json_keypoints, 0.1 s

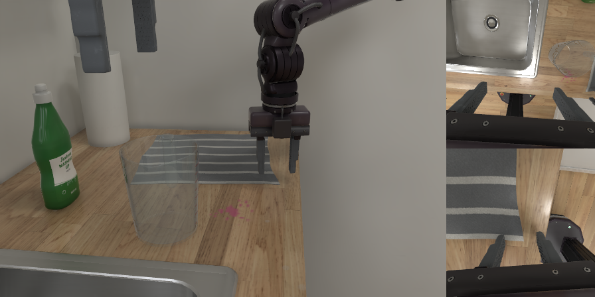R 376 -374 33, 1 -1 -100, -98 -19 -1, 51. L 513 -6 315, 0 0 -100, 0 -100 0, 110. Camera 361 350 360, 16 -92 -37, -99 -16 -3
{"right": {"points": [374.4, -372.5, 153.4, 411.1, -366.9, 33.8, 341.1, -380.5, 33.0]}, "left": {"points": [512.7, -6.6, 435.0, 512.5, -71.4, 314.9, 512.5, 58.6, 315.1]}}

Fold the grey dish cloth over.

{"right": {"points": [376.5, -374.5, 147.4, 400.4, -369.7, 27.3, 351.5, -379.8, 27.5]}, "left": {"points": [512.2, -6.5, 435.1, 512.1, -71.5, 315.1, 512.2, 58.5, 315.1]}}
